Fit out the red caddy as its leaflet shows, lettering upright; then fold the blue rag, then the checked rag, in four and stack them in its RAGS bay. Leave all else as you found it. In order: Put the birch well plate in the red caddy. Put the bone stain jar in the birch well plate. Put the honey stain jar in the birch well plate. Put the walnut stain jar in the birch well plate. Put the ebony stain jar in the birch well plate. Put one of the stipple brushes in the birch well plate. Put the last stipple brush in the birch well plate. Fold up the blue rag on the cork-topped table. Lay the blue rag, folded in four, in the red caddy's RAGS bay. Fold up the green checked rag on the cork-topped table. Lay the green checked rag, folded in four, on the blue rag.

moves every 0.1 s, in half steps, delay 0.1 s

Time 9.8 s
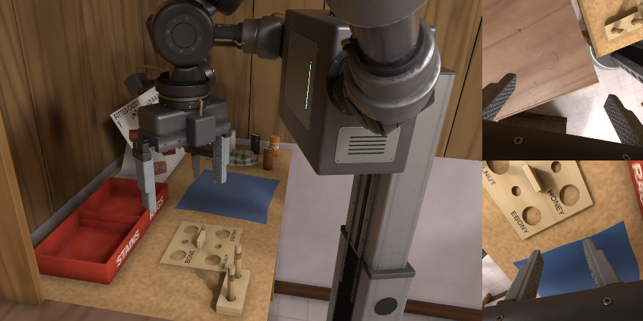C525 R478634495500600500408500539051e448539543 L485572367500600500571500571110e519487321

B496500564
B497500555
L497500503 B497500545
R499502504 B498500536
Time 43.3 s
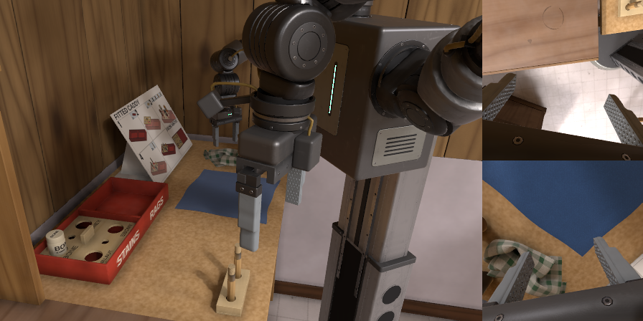C525 R492639581500600500424500435075e537537606 L512571352500600500551500586110e559487314

R592498597500460500500
R587500599500460500500
R587500603500460500500e552456477
R583500602500462500500e530454483
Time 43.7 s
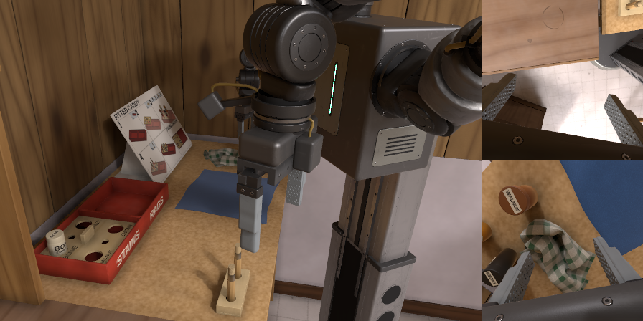C525 R512639601500600500446500416075e560532600 L512571352500600500551500586110e559487314

R583500602502462501500e508452490
R580506599502462501500e500468496
R572516587502464501500
R556528568502472501500
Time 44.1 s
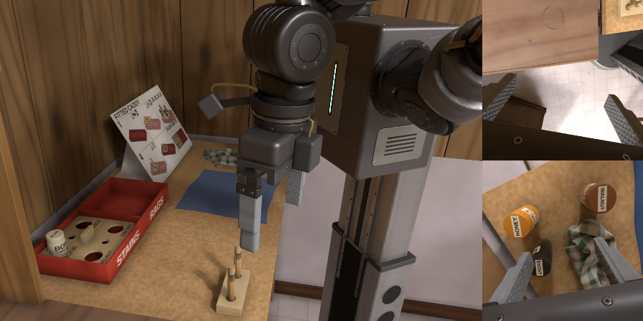C525 R529639622500600500470500405075e563524598 L512571352500600500551500586110e559487314

R534538541500484500500
R514538520
R504524506
R500508500
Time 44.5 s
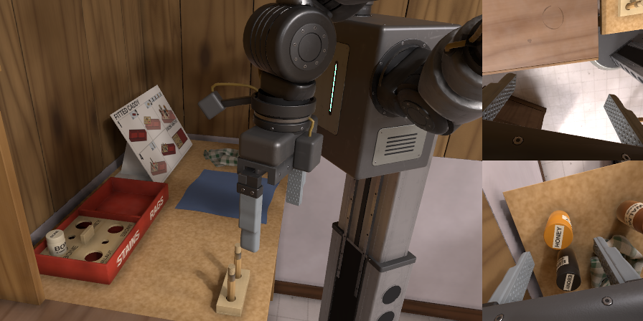C525 R537646632500600499483499401075e562529599 L512571352500600500551500586110e559487314

hold
hold
R506508500500500500488
R512520502500500500487
